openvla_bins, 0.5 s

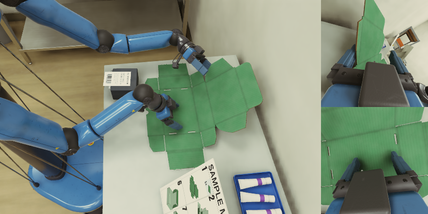R 68 38 1059, 57 37 73, 10 85 -51, 94. L 204 -149 1059, 61 72 -32, -55 10 -83, 94. Base. Camera 1827, 0 -52 -86

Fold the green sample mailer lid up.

128 128 128 128 128 128 255 123 127 125 134 137 130 255 128 128 128
